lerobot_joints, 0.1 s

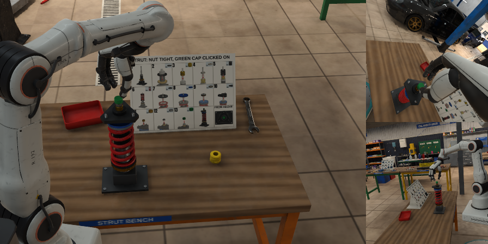R joints 27 2 101 12 90 -116, 526 -81 1093, -3 3 -100, 59 81 1, 37, tips 22 38 176, 33 96 177, 9 96 177, -14 57 92, -30 56 83. Torso joints 465. Base. Camera -547 -416 1861, 77 10 -63, 14 -99 2
{"j1.pos": 27.0, "j2.pos": 2.0, "j3.pos": 101.3, "j4.pos": 12.2, "j5.pos": 90.2, "j6.pos": -116.3, "grip.pos": 27, "thumb_x.pos": 22.2, "thumb_y.pos": 37.8, "thumb_z.pos": 175.6, "index_x.pos": 33.1, "index_y.pos": 95.9, "index_z.pos": 177.0, "middle_x.pos": 8.6, "middle_y.pos": 96.1, "middle_z.pos": 176.7, "ring_x.pos": -14.1, "ring_y.pos": 57.2, "ring_z.pos": 91.7, "little_x.pos": -30.1, "little_y.pos": 56.1, "little_z.pos": 83.2, "t1.pos": 465.0, "forward.pos": 0.0, "left.pos": 0.0, "turn_left.pos": 0.0}

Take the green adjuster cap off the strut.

{"j1.pos": 27.2, "j2.pos": 1.8, "j3.pos": 101.6, "j4.pos": 12.7, "j5.pos": 89.9, "j6.pos": -116.7, "grip.pos": 32, "thumb_x.pos": 21.5, "thumb_y.pos": 33.2, "thumb_z.pos": 176.6, "index_x.pos": 32.8, "index_y.pos": 98.5, "index_z.pos": 178.1, "middle_x.pos": 8.6, "middle_y.pos": 99.7, "middle_z.pos": 178.0, "ring_x.pos": -14.2, "ring_y.pos": 57.6, "ring_z.pos": 93.5, "little_x.pos": -30.0, "little_y.pos": 55.7, "little_z.pos": 85.1, "t1.pos": 465.1, "forward.pos": 0.0, "left.pos": 0.0, "turn_left.pos": 0.0}
